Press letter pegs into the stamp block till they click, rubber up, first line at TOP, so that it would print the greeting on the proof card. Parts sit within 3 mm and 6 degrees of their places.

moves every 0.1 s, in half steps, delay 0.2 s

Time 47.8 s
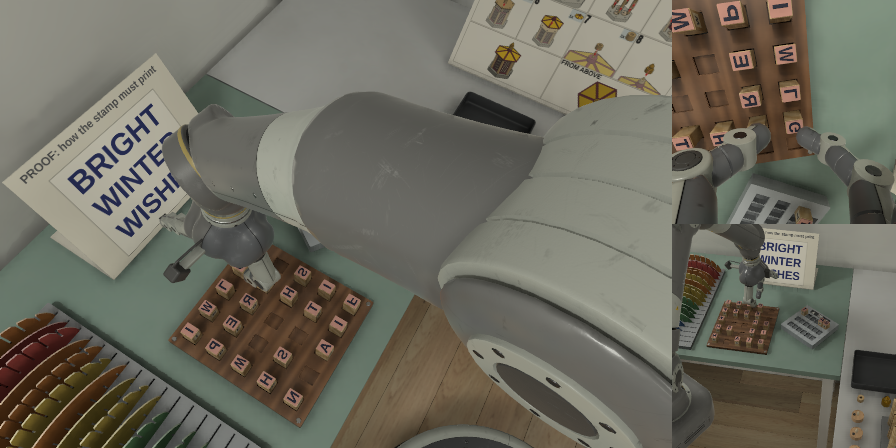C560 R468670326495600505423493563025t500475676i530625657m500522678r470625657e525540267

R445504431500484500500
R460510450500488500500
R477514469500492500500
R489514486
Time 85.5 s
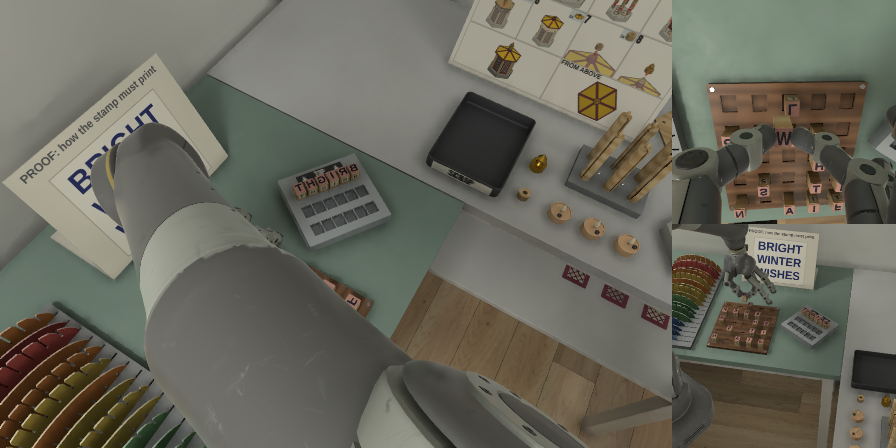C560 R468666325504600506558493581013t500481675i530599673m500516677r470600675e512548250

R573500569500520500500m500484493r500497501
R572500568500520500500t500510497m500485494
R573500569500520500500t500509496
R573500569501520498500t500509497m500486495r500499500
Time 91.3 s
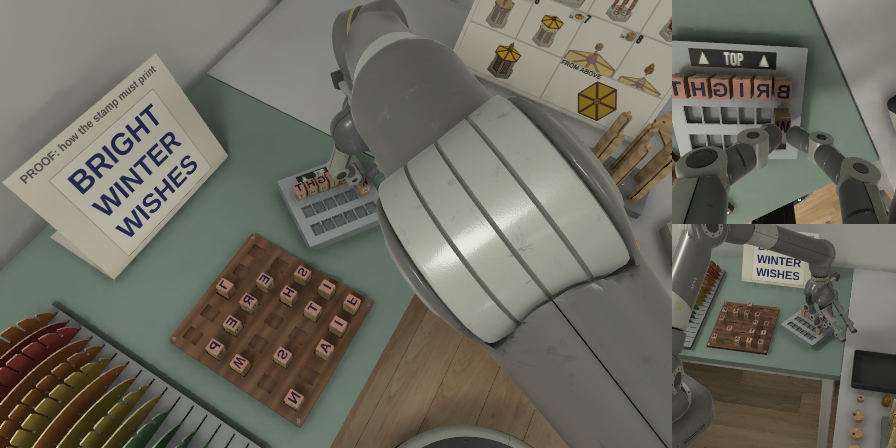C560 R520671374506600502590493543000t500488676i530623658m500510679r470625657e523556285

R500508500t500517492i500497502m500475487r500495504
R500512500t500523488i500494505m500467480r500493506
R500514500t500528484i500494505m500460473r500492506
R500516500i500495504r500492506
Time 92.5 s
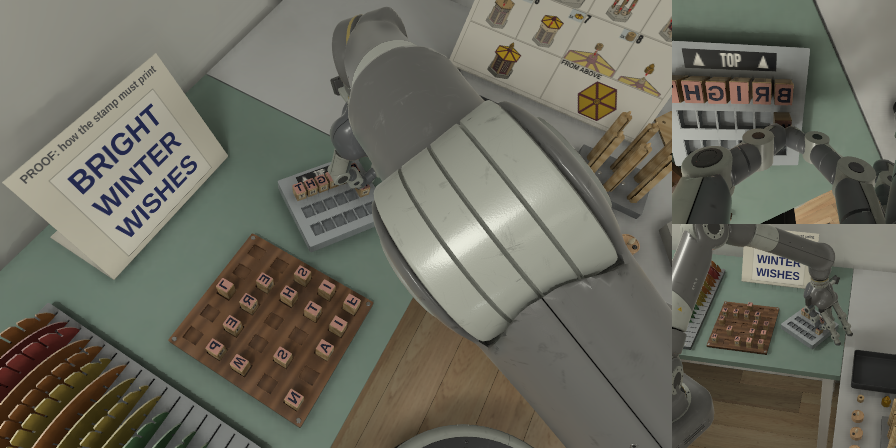C560 R520674374506600503590493543000t500491676i530607671m500508678r470604672e523557286

R497480488500496500500t500487500i500515489m500512500r500518487
R492482471500492500500t500487500i500514489m500513500r500515489
R481490447500484500500r500509493
R470496423500478500500m500505501
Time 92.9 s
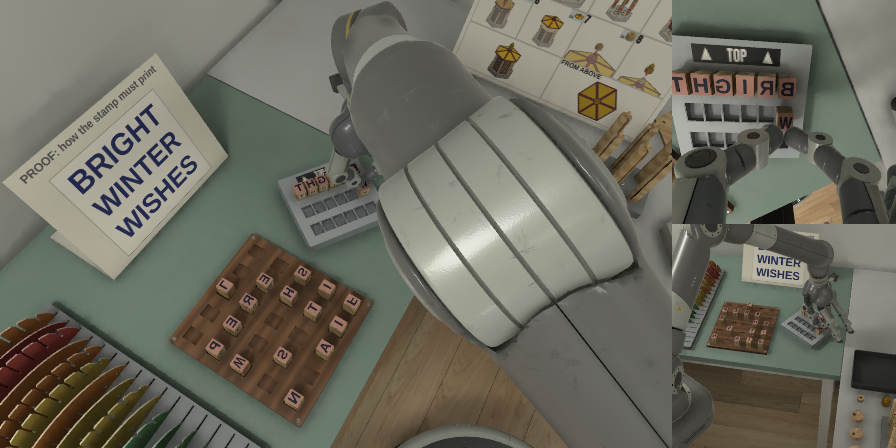C560 R519671371506600503589493546011t500482675i530621660m500516677r470621660e523554283

R466498410500474500500
R467498408500472500500
R467500406500472500500
R467500407498472499500
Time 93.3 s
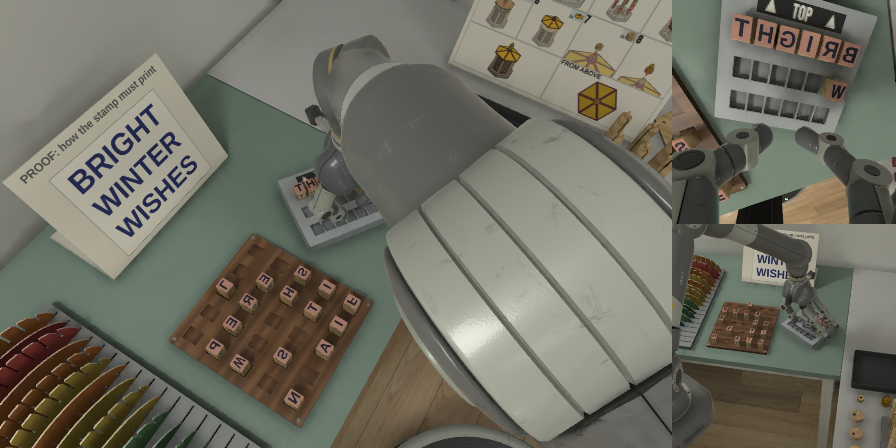C560 R512670352505600504578493562021t500477675i530625657m500521678r470624657e523544270

R467498407498474499500
R467500408500474500500
R466502410500474500500
R469504416498474499500
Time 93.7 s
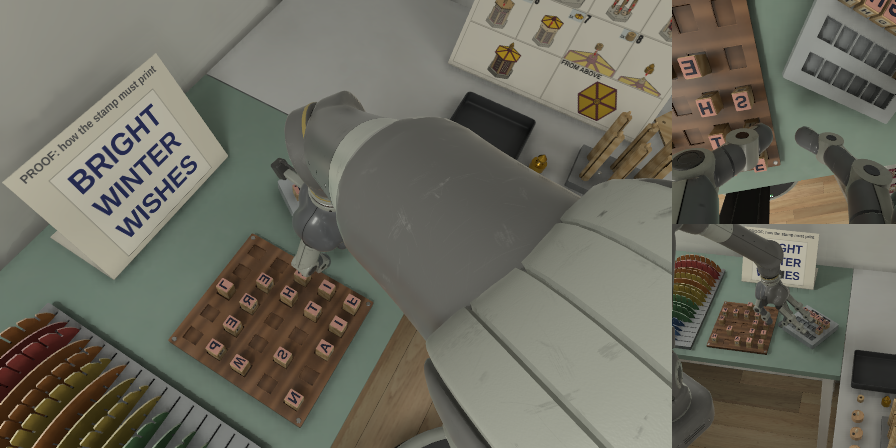C560 R504670332504600506564493577021t500477675i530625657m500521678r470624658e525536257

R479510439498482499500e497492465
R487514463498490499500e493502479
R494516484
R497514496500498500500
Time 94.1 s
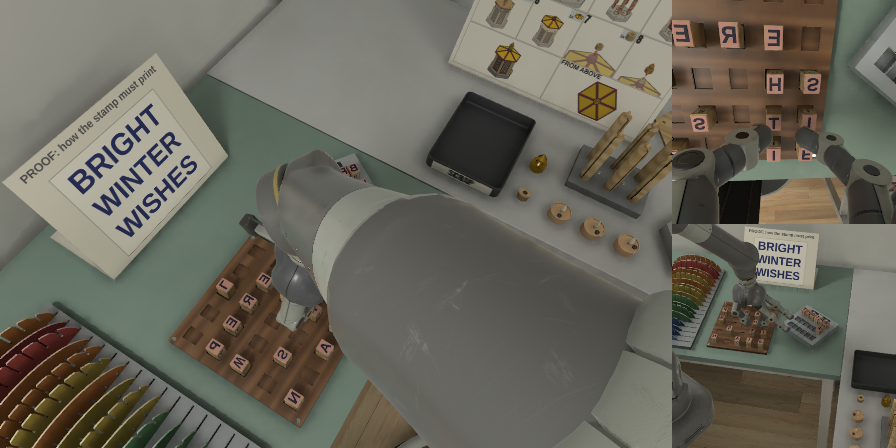C560 R499672318504600506552493585021t500477675i530625657m500521678r470624658e525534249

hold
hold
hold
R502514501
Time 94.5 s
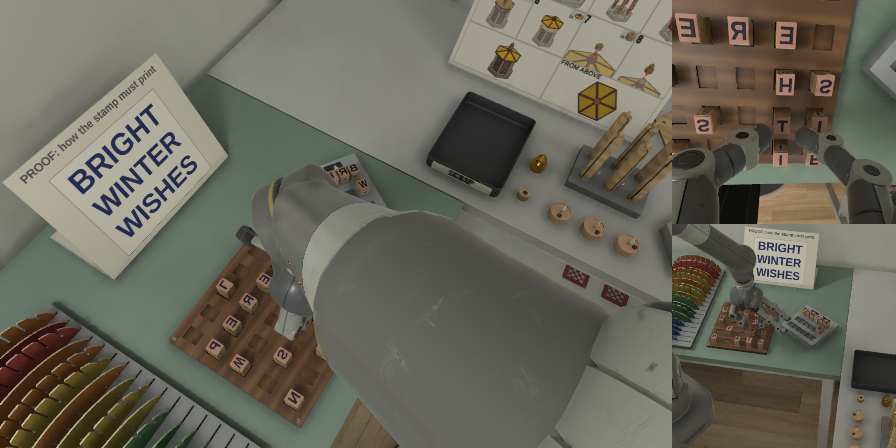C560 R499674317504600506551493586021t500477675i530625657m500521678r470624658e524534249

R500526500
R500526500
R502518501
R502510501
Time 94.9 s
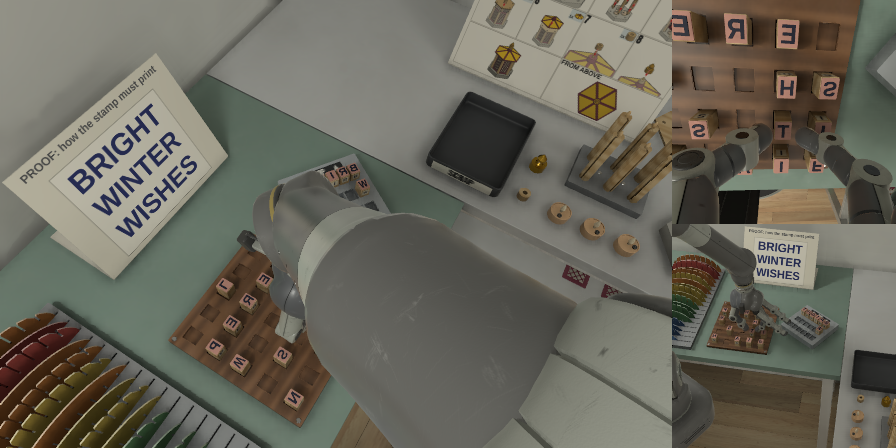C560 R499678317504600506551493586021t500477675i530625657m500521678r470624658e522537251

R500506500
hold
hold
R500502500t500503500m500497500
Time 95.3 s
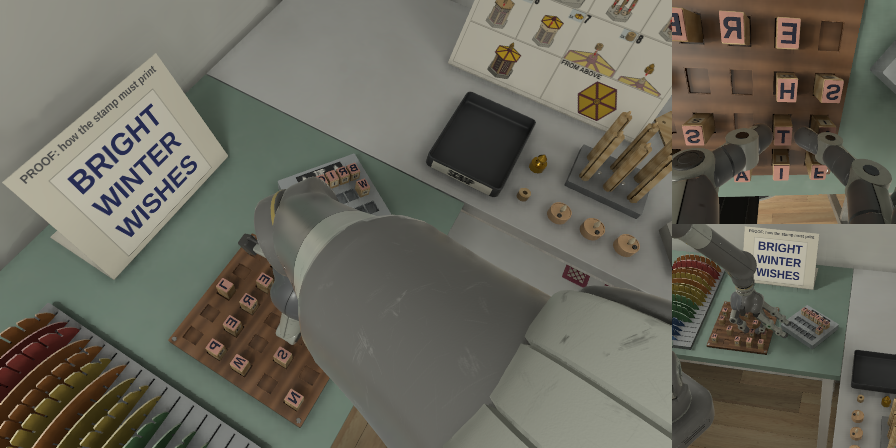C560 R499679317504600506551493586020t500477675i530625657m500520678r470624658e521537251

Rt500503499i500499501m500495498
Rt500511497i500494505m500483494r500497502
Rt500518493i500493506m500473487r500493506
R500498500t500518493i500493506m500474488r500490508
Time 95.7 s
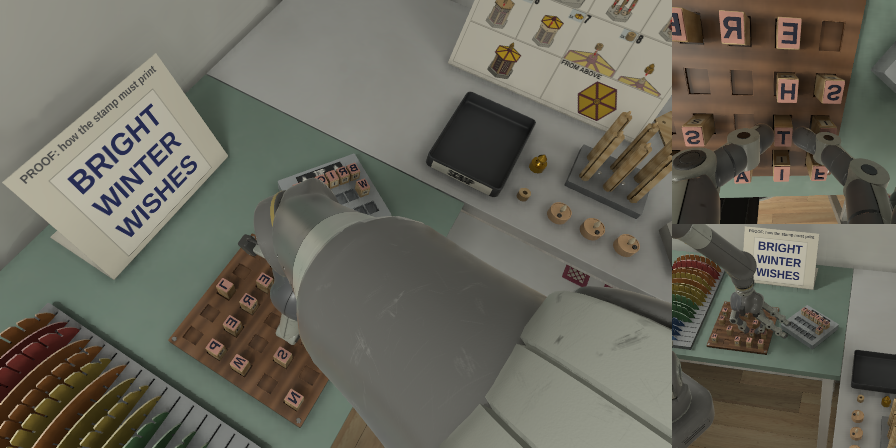C560 R499680317504600506551493586015t500479675i530624658m500516677r470623658e521537251

R500490500i500492506m500476489r500492506
R502478501t500515494i500492506m500477490r500494504
R503458499t500514494i500492506m500479491r500497502
R501444503t500513495i500492505m500480492
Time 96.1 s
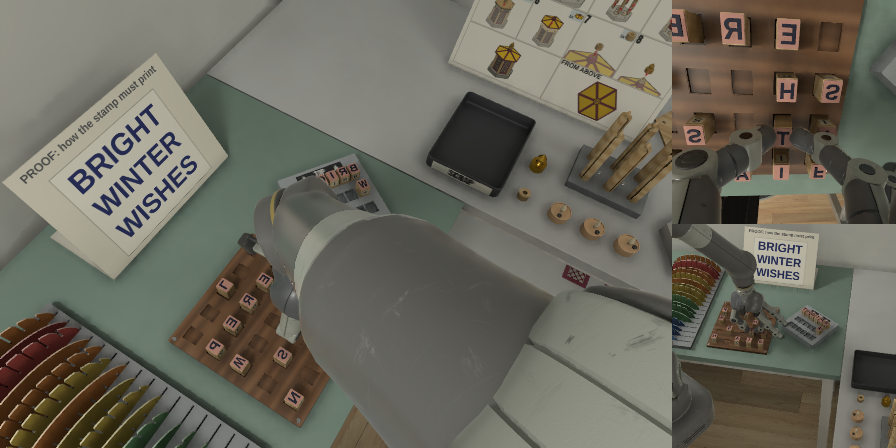C560 R499677317503600506551493585012t500480675i530614666m500515677r470609670e522536251

R502450514500504500500i500492505m500481492
R503466530498510499500t500512495i500493504m500482492r500502498
R507482559498520499500t500512496i500493504m500482493
R509492582500528500500t500511496i500494503m500483493
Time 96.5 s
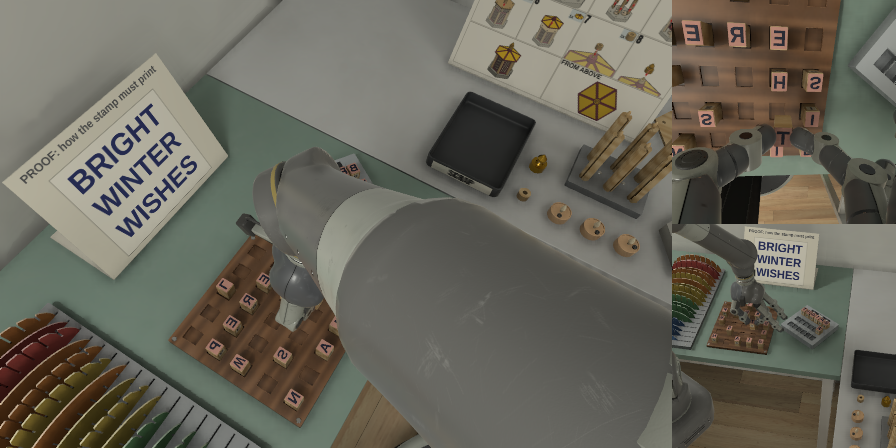C560 R499667321503600506554493584012t500480675i530605671m500516677r470605672e526532249

R513498597500532500500i500495503
R513500602500534500500i500496502m500484494
R514500600500532500500
R512500599500532500500t500510496m500485494
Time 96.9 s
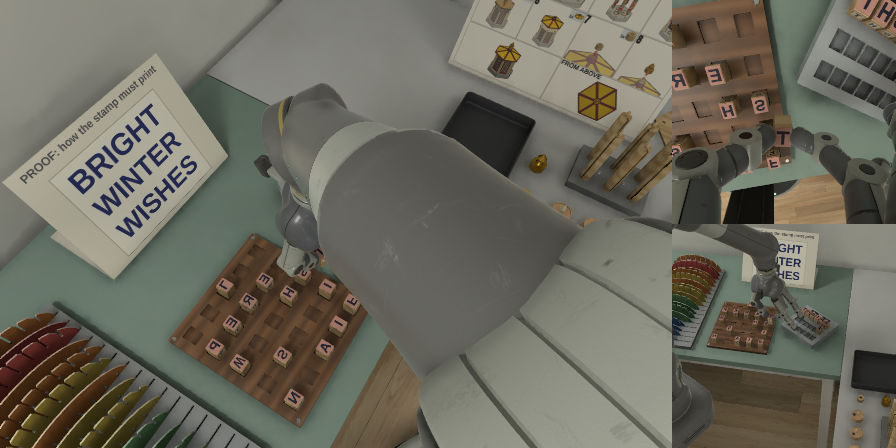C560 R502666341505600504573493568013t500480675i530599675m500516677r470602674e522540260

R513502597502532501500i500498500
R512504590502530501500
R508506566502522501500i500498501m500486494
R505508540502514501500
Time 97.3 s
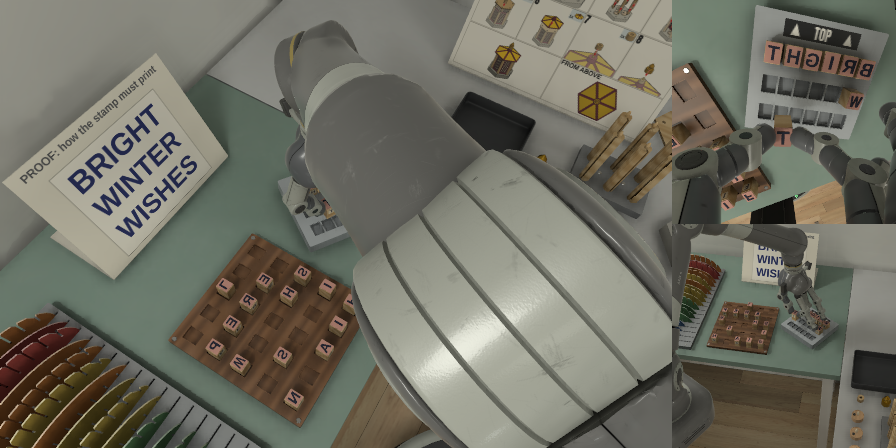C560 R505666362506600502587493549013t500480675i530596676m500516677r470602674e519552274

R503506517
R500506504
hold
hold
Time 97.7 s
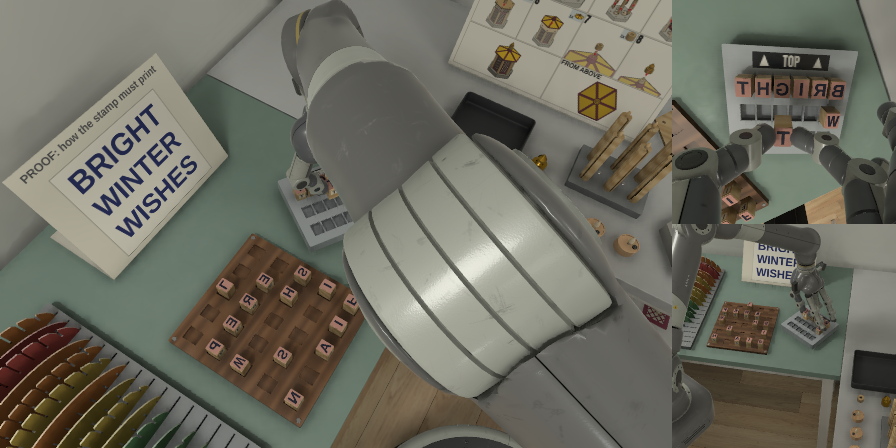C560 R505668367506600502590493543013t500480675i530595677m500516677r470602674e519556279

hold
hold
R502508501
R500516500
R500522500
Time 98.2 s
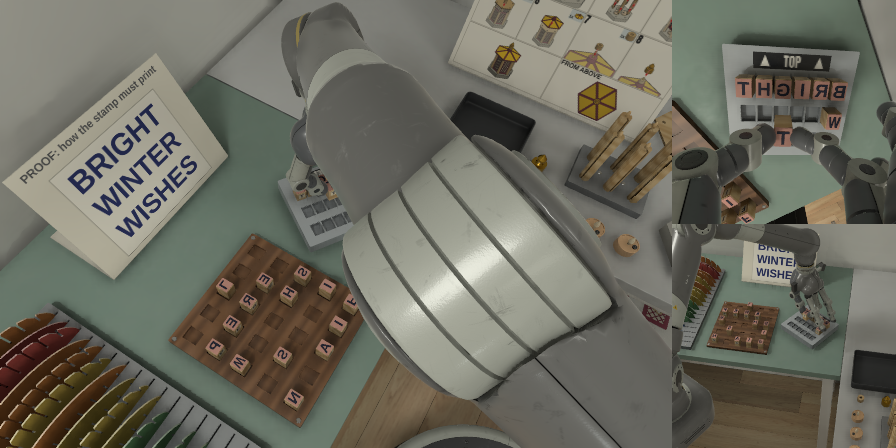C560 R505668367506600503590493543013t500480675i530595677m500516677r470602674e518556279

R500524500
R500518500
R500512500
R501510498
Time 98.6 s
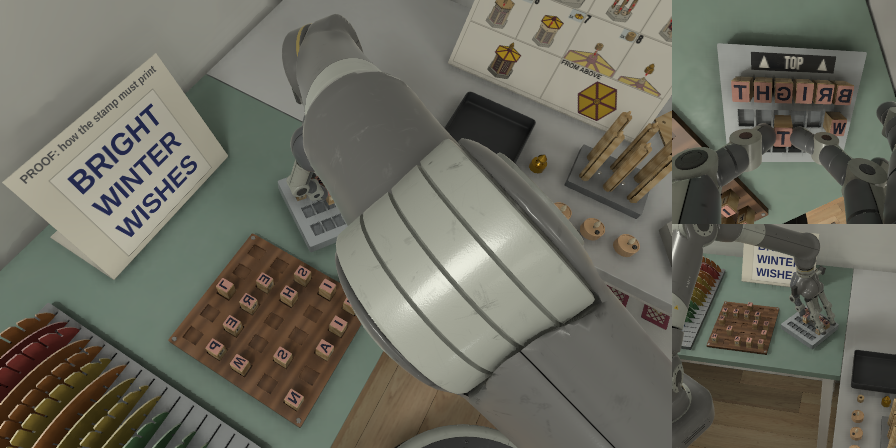C560 R505673367506600503590493543013t500480675i530595677m500516677r470602674e518558280

R501510498
R502510501
R502508501
R502506501
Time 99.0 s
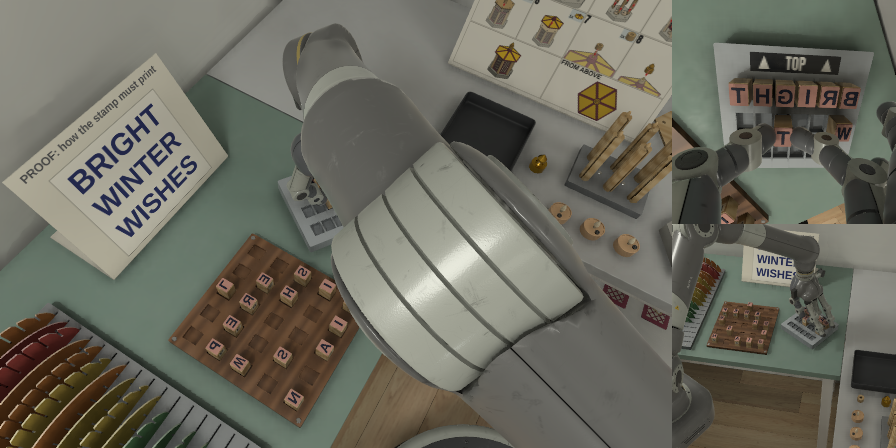C560 R505675367506600503590493543013t500480675i530595677m500516677r470602674e517559280

hold
Rt500510496m500484494
hold
Rt500508497m500487495r500505497
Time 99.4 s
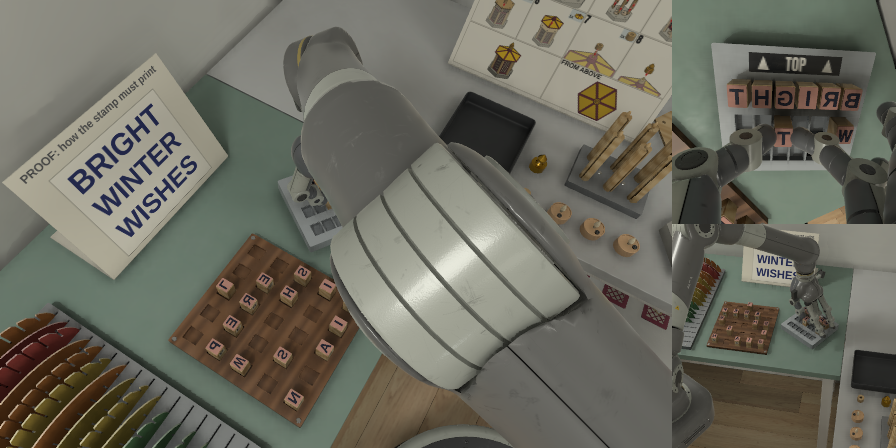C560 R505676367506600503590493543013t500481675i530595677m500516677r470602674e517559280

R500502500t500503499m500495498r500502499
R500500500t500499500m500501500r500501500
R500496500t500498500m500502500r500499500
R502488501t500497500m500503500
R502476501r500498501
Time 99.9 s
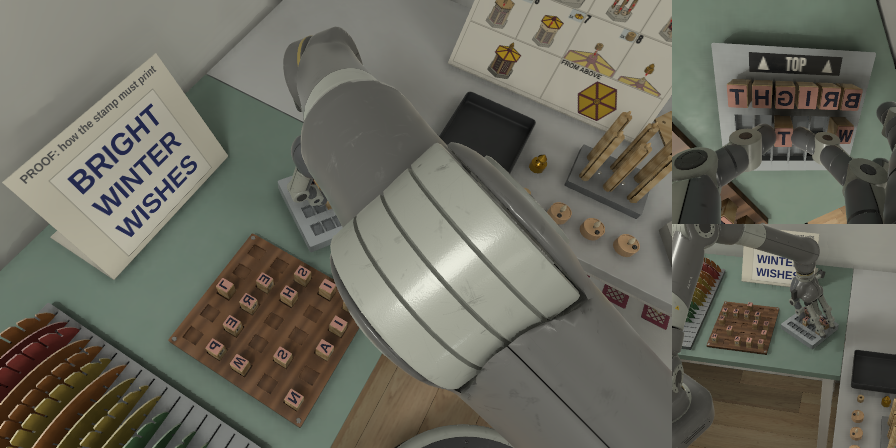C560 R505676367506600503590493543015t500479675i530595677m500518677r470602674e517559280

R502470501t500498500i500505497m500503500r500501500
R500480500i500516491r500511493
Rt500498501i500517491m500502501r500518488
Ri500516490m500502501r500513490
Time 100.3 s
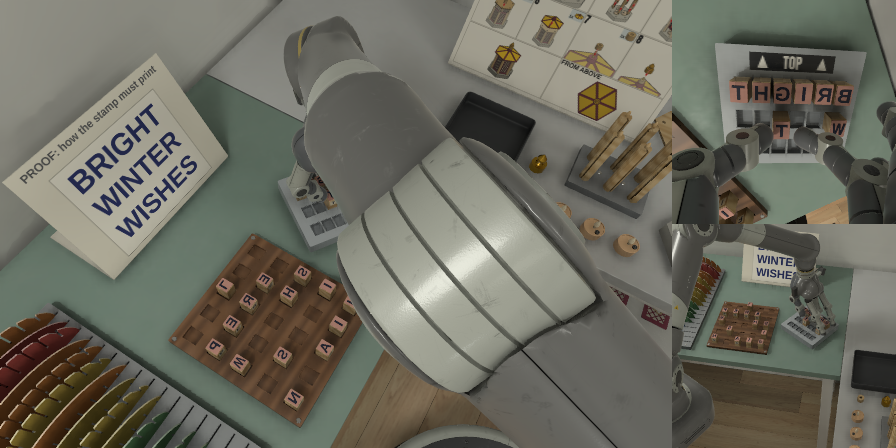C560 R506671367506600503590493543020t500477675i530597676m500521677r470602674e518556279

R500500500t500502501i500517487m500497501r500517486
Rt500504500i500512490m500495500r500512490
Rt500505500m500494500
Rt500505500m500494500
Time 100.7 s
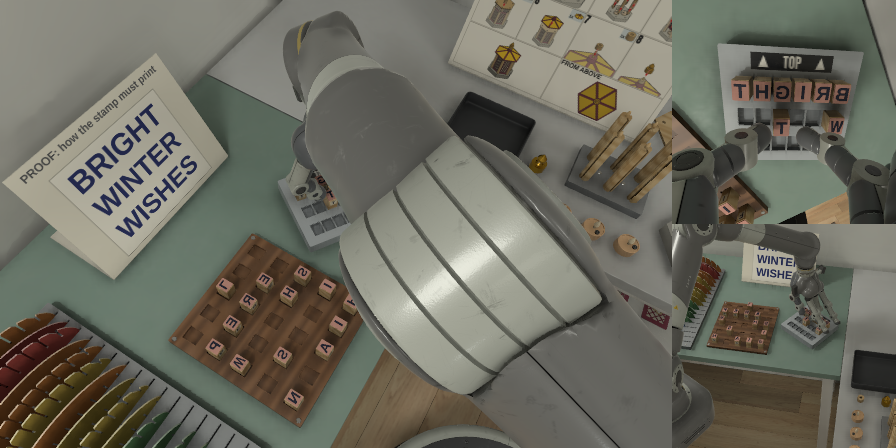C560 R506671367506600503590493543022t500476676i530615665m500521678r470615665e518557279

Rt500505500m500495500
Rt500505500m500494500
Rt500505500m500494500
Rt500505500m500494500
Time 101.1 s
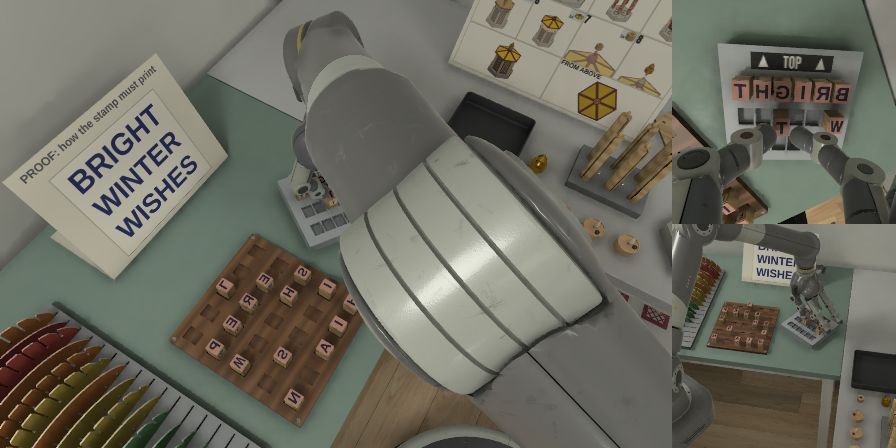C560 R506671367506600503590493543009t500482676i530624658m500514678r470622659e518557279

Rt500505500m500495499
Rt500505500
Rt500502500
R500502500t500506497i500499500m500488495r500501499
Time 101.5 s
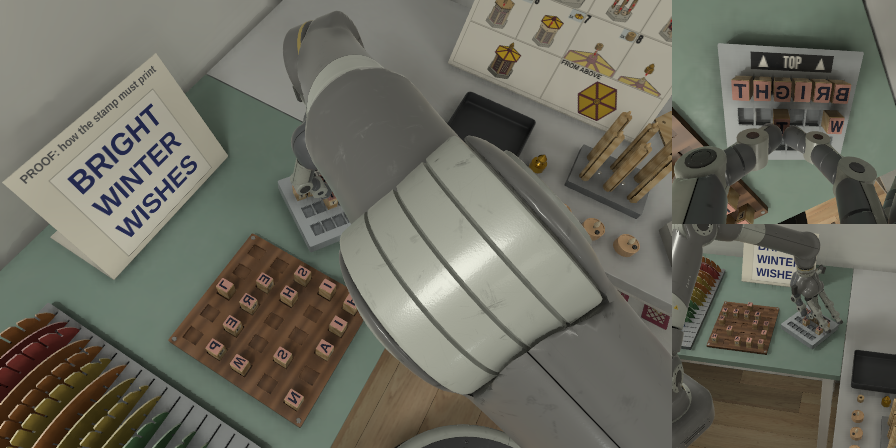C560 R506671367506600503590493543000t500488676i530624658m500509678r470622659e518557279

R500508500t500515493i500496503m500474487r500498502
R500512500t500524486i500493506m500462476r500494504
R500514500t500526485i500493506m500460473r500492506
R500516500i500494504m500461474r500492506
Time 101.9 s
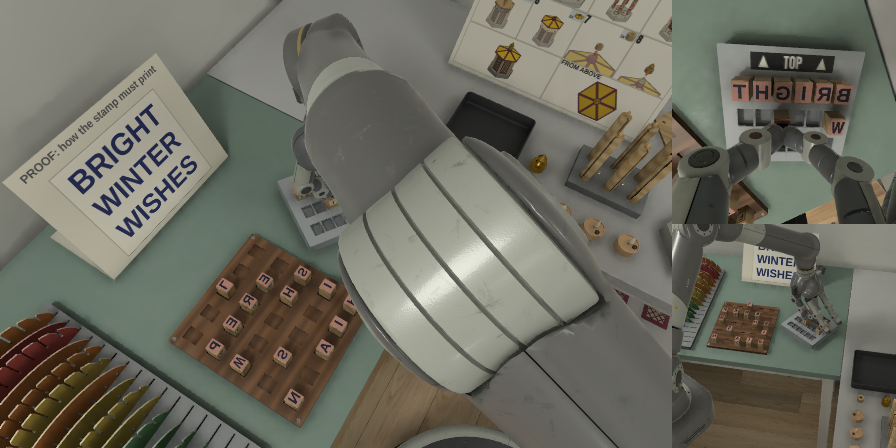C560 R506672367506600503590493543000t500489675i530617664m500506677r470619662e518557280

R498518499t500525486i500495504r500495503
R498516499t500523488i500496503m500464477r500499501
Rt500521489i500494504m500467480
Rt500519490i500498501m500469482r500504497
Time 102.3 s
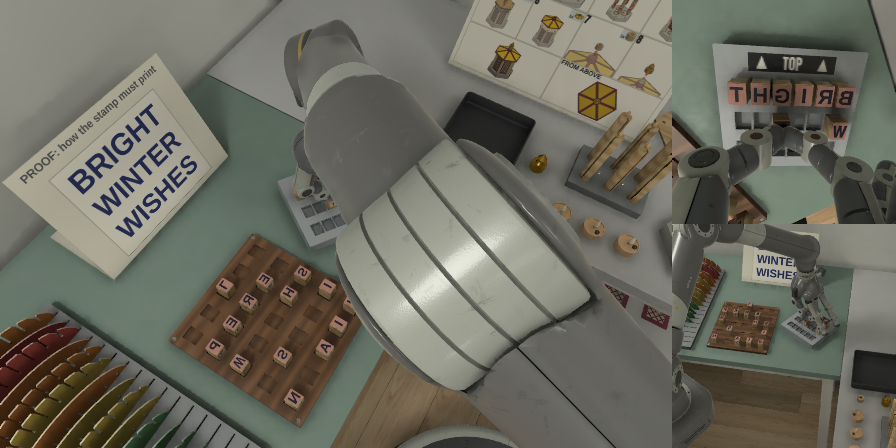C560 R506674367506600503590493543000t500490675i530611668m500506677r470606672e518558280

Rt500520490i500501499m500468481
R498508499i500502498r500503498
R498496499t500512493i500505496m500478487r500509493
R499484497500502500500t500497499i500511492m500500497
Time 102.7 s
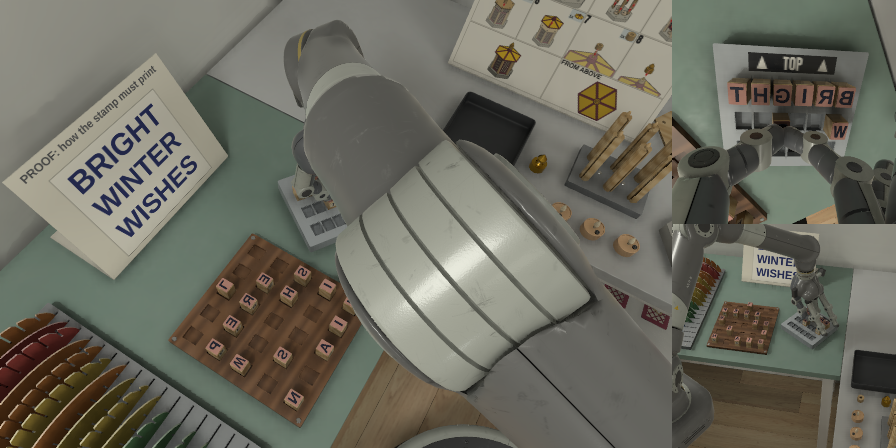C560 R506674367506600503590493543000t500490675i530609669m500506677r470606672e518558280

R501480485500510500500t500487501i500515489m500515501r500514489
R500482467500522500500t500486501i500512490m500517501r500512491e489486468
R498490439500542500500e477486447
R497496414500560500500i500504497
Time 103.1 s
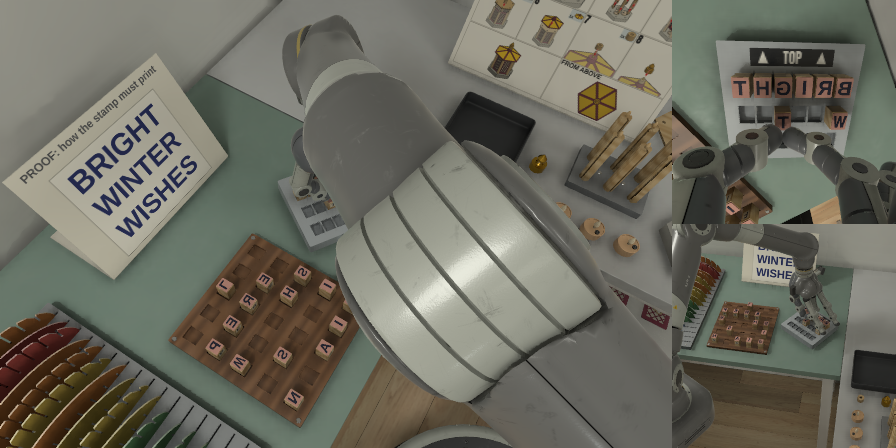C560 R506670364506600502593493535011t500481675i530622660m500516677r470616665e517556276

R497498401500570500500i500503497r500505495
R497498396498572499500t500499500i500505496r500504496
R498502399498570499500i500502498
R497506405499566497500
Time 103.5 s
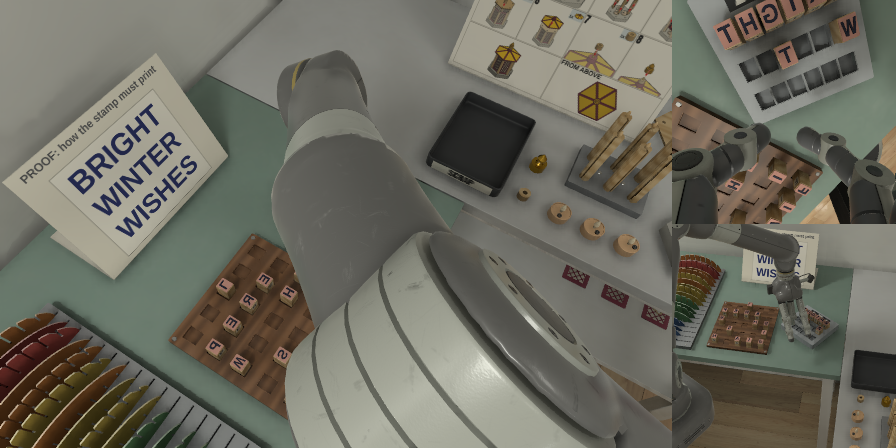C560 R505670340506600499598494479025t500475676i530624657m500523678r470623658e511551259

R499510428499548497500
R499514457498530499500
R502516483
R502514496498502499500
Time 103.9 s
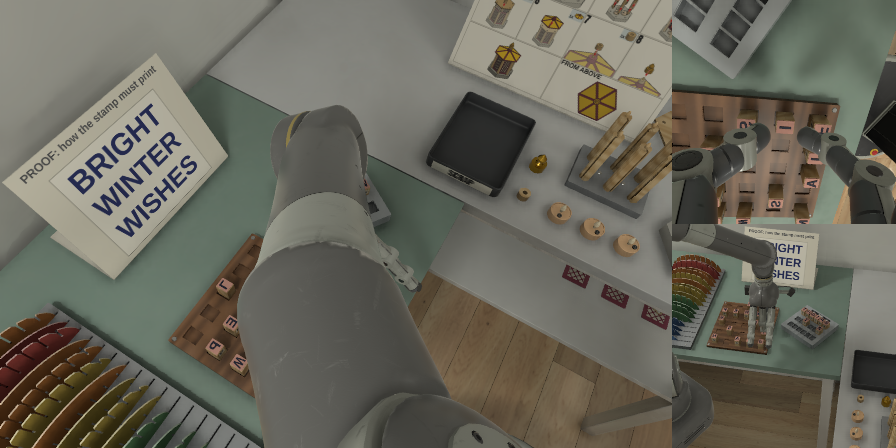C560 R504672327506600497586494450025t500475676i530625657m500523678r470625657e508551245

R501508498
R500502500
hold
hold
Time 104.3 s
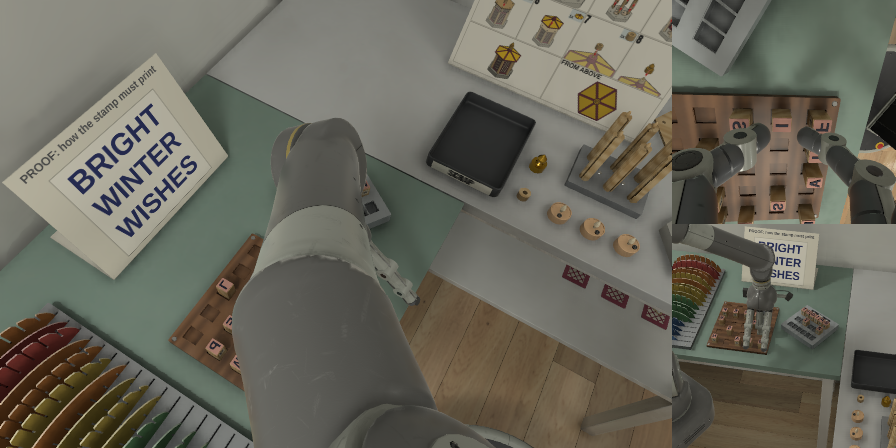C560 R504674326506600496586493449025t500475676i530625657m500523678r470625657e508552245

R499514502
R501526503
R501526503
R500518500
R501512498
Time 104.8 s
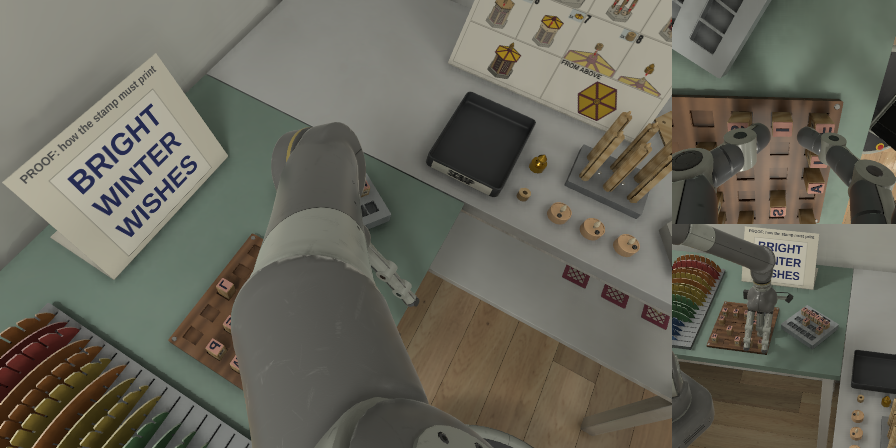C560 R504677327506600496586493449025t500475676i530625657m500523678r470625657e506555247

R500506500t500504500m500496500
R500504500t500503499i500499501m500495499r500499501
Rt500512496i500494505m500483494r500495505
Rt500519493i500493506m500473488r500493506
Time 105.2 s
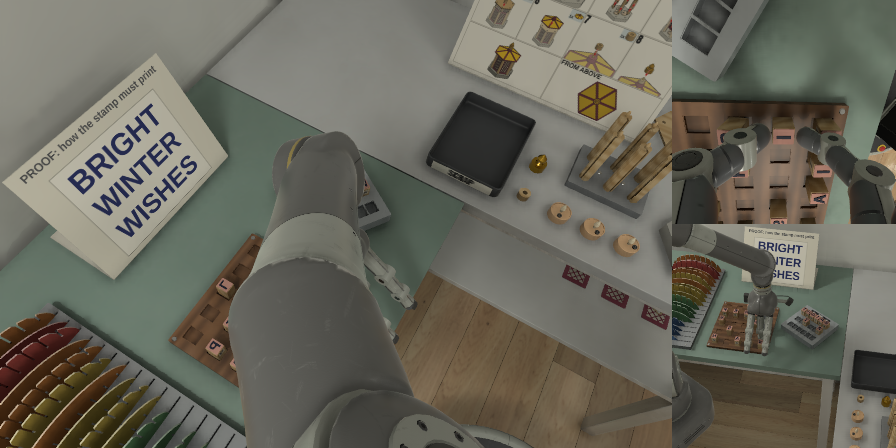C560 R504680327506600496586493449022t500476676i530625657m500521678r470625657e506556247

R500498500t500517493i500493506m500475489r500493506
R500490500t500516494i500492506m500477490r500492506
R500478500t500515495i500492506m500478491r500492506
R500458500t500514495i500492506m500479492r500492506
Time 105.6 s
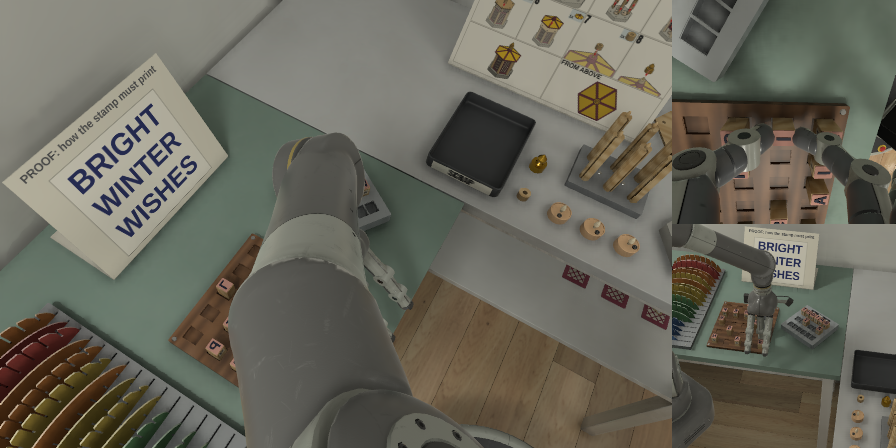C560 R504679327506600496586493449016t500479675i530618663m500518677r470618663e506555247

R502444501500498500500t500513495i500492505m500480492r500492505
R503450508500486500500i500492505m500481492r500492505
R506464520500470500500t500511496i500492505m500482493r500493504
R509480537498442499500i500492505m500483493r500492504
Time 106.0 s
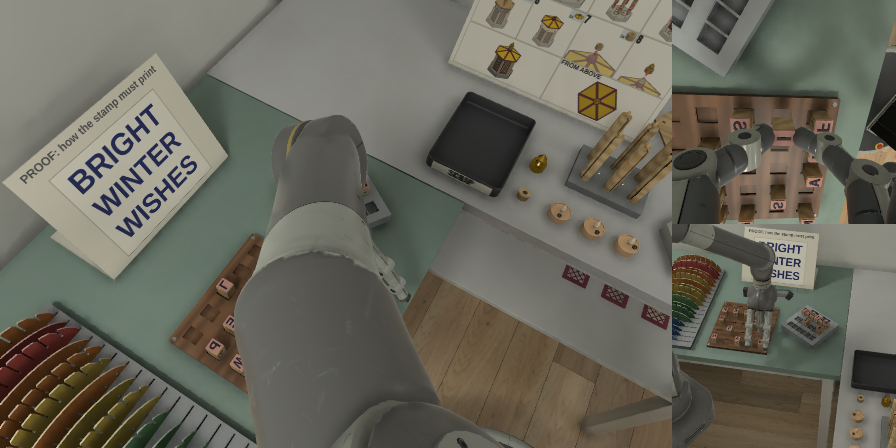C560 R505669327506600497588493453016t500479675i530607670m500518677r470607670e510549245

R511490550498416499500t500510496m500484494
R514498558500404500500i500497502r500494503
R515498561502400501500t500510497i500499500r500494503
R515500561502398501500e536484555
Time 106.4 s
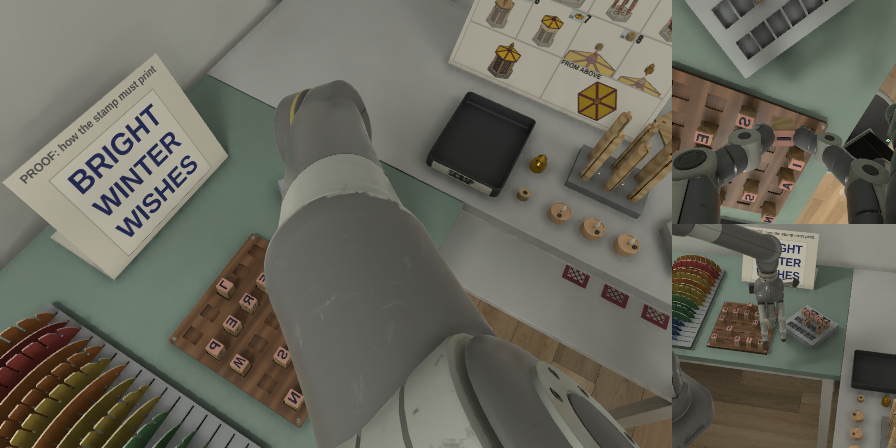C560 R507666336507600499600493499017t500479675i530600675m500519677r470600674e516544255

R515500561500400500500m500485495
R516500559502400501500i500498501
R518498560505398503500
R518498560508398502500t500508497i500497501m500487495
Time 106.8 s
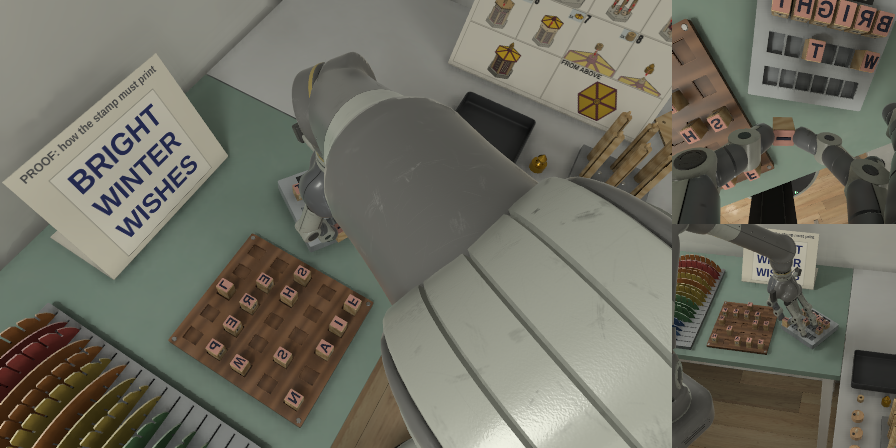C560 R510666349506600505572493570017t500479675i530599675m500519677r470595676e525541268

R516498559508400502500t500507497m500488495
R514502558509402500500m500489496
R515502556512408499500i500498501
R512506539509432500500
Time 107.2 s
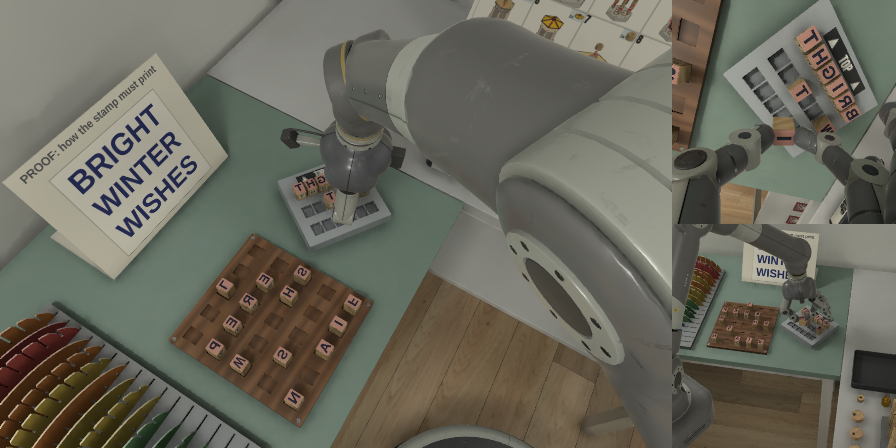C560 R513666363498599511502489599017t500479675i530596676m500519677r470595676e537538280

R507508523506460501500t500508497m500488495
R502508510504482500500m500487495
R501508503t500509497
Rm500486495
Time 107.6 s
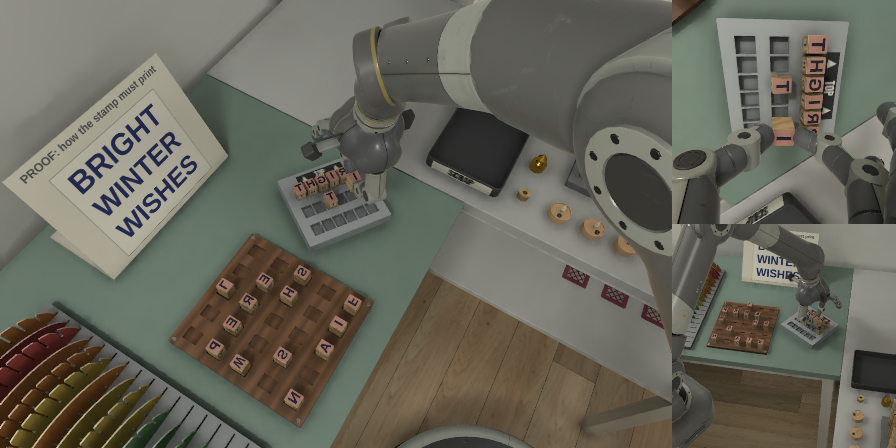C560 R515667371493599515458483589017t500479675i530594677m500519677r470595676e543538286

hold
hold
R501508498
R499518497
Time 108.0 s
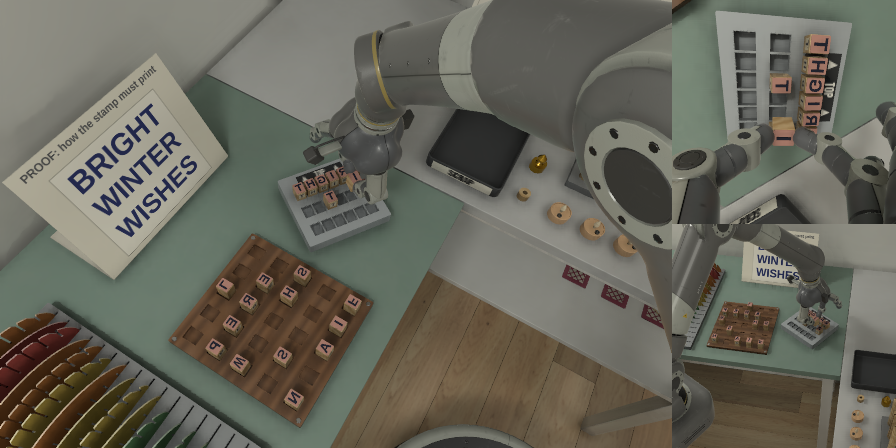C560 R515668371493599516458483589017t500479675i530594677m500519677r470595676e543538286

R499524497
R500524500
R502518501
R502514501
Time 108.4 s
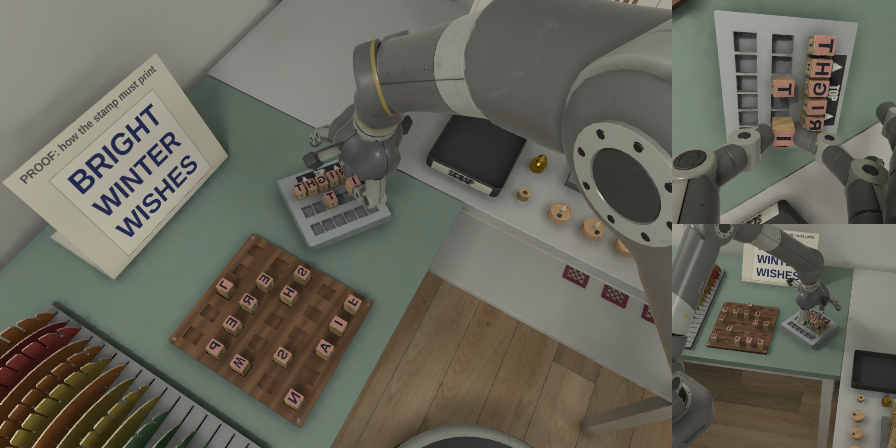C560 R515672370493599516458483589017t500479675i530594677m500519677r470595676e542540288

R501510498499498502500
R500508500
R500508500
R498510499
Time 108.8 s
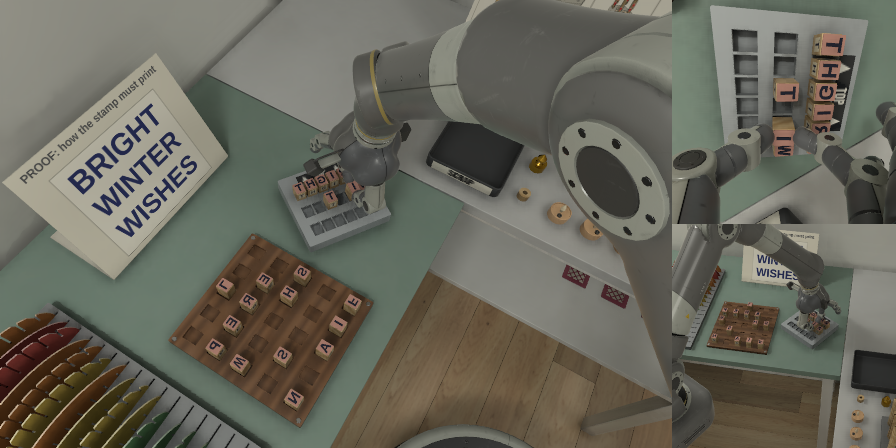C560 R515675371492599515457483589017t500479675i530594677m500519677r470595676e543541290

R500508500
hold
hold
hold
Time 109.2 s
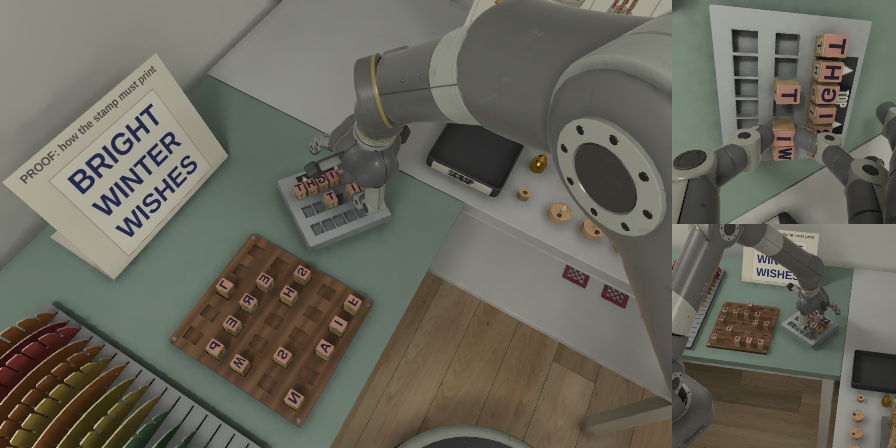C560 R515676371492598515457483589017t500479675i530594677m500519677r470595676e542542290

R501502498t500504499m500493498
R501500498t500499500m500499500
R501496498t500498500m500501500
R501488498498500499500t500497500m500502500
R498476504489500495500t500497500m500503500
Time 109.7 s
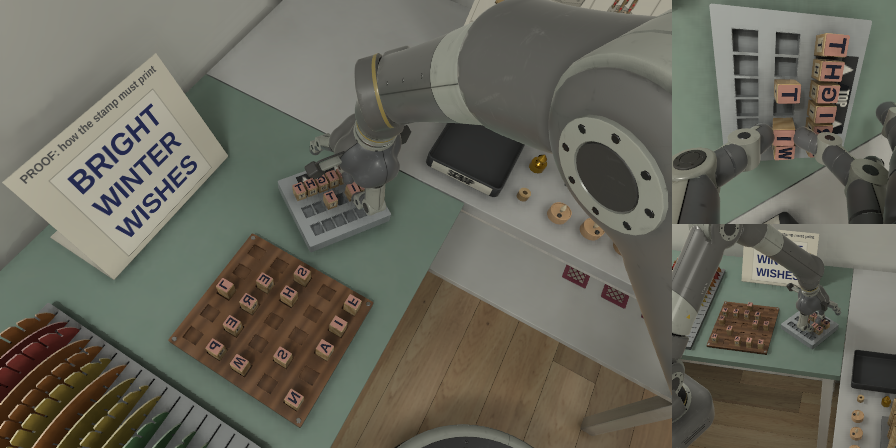C560 R515676370492598515457483589019t500478675i530594677m500520678r470595676e543542290

R496466509482500491500e482518505
R497478507486500493500t500498500i500513493m500503500r500512494e484516506
Rt500498500i500519490r500519490e494506504
Ri500523486m500502500r500519489
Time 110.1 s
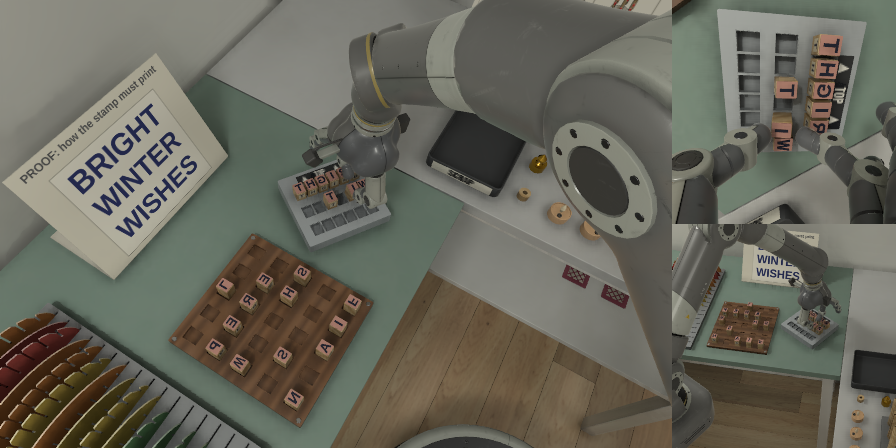C560 R515671371496600506456493590025t500475675i530596676m500523678r470597676e540544290

Rt500503500i500521485m500497500r500520485
R499500502t500504500m500496500
hold
Rt500504500m500496500
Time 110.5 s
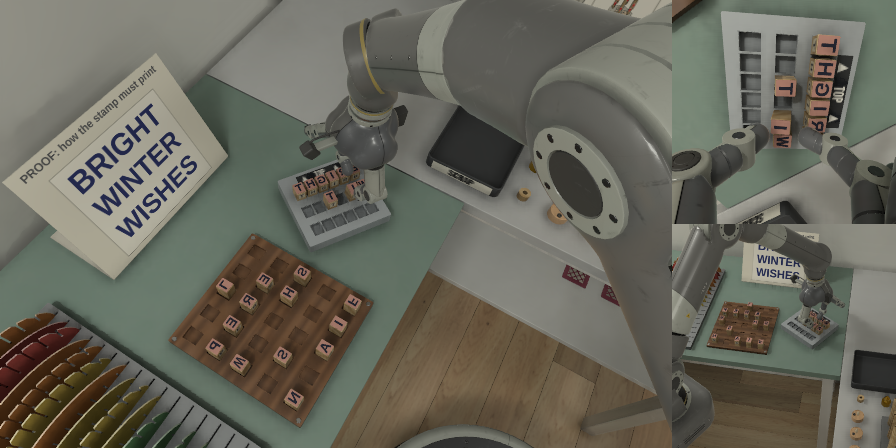C560 R515671371497600506457493590025t500475675i530619662m500523678r470616664e540544291

Rt500504500m500496500
Rt500504500m500496500
Rt500504500m500496500
Rt500504500m500496500
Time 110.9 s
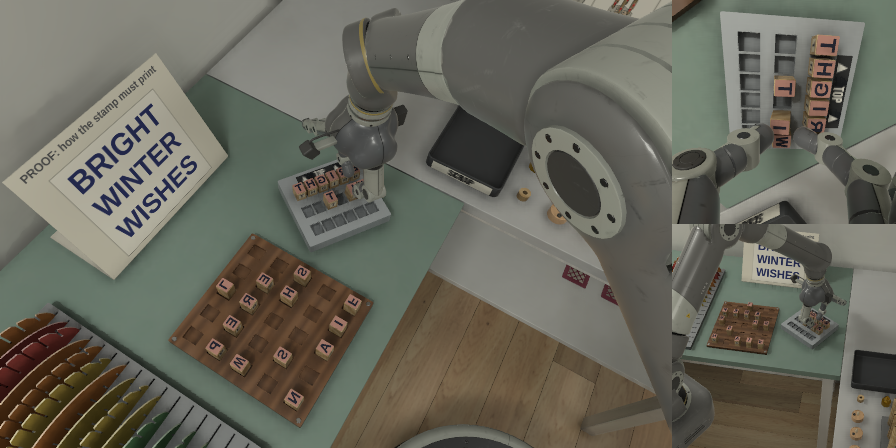C560 R515671371497600506457493590016t500479675i530624658m500518678r470621660e540544291

Rt500504500m500496500
Rt500504500m500496500
Rt500504500m500496500
Rt500504500m500496500
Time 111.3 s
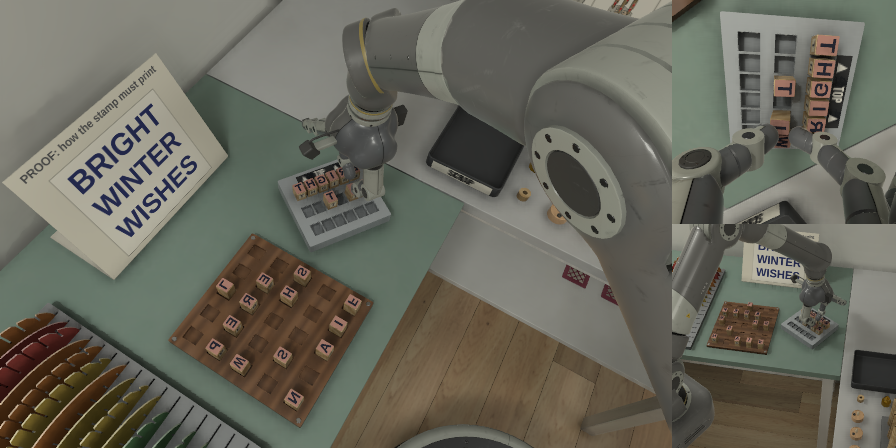C560 R515671371497600506457493590007t500483675i530624658m500514678r470621660e540544291

Rt500504500m500496500
Rt500504500m500496500
Rt500504500
R500504500t500505498i500499500m500491496r500502498
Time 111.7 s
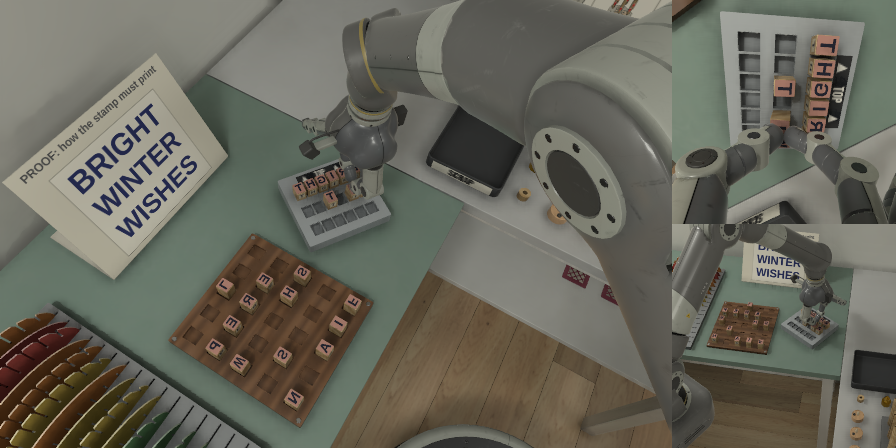C560 R515671371497600506457493590000t500488676i530624658m500509678r470621660e540544291

R500508500t500515493i500497503m500476488r500499501
R500512500t500524487i500494505m500463477r500496504
R500514500t500526485i500493506m500461474r500493506
R502516501i500492506r500492506
R501520503i500492506r500492506
